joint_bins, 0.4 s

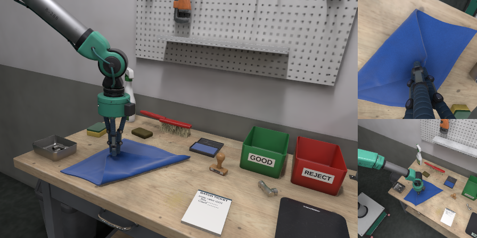R joints -33 44 25 59 0 51 62, 777 493 63, 0 0 -100, -47 -88 0, 7. Torso joints 239. Camera 1276 -103 468, -39 86 -34, 90 44 8

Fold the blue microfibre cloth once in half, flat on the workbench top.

128 106 141 153 127 111 82 9 128
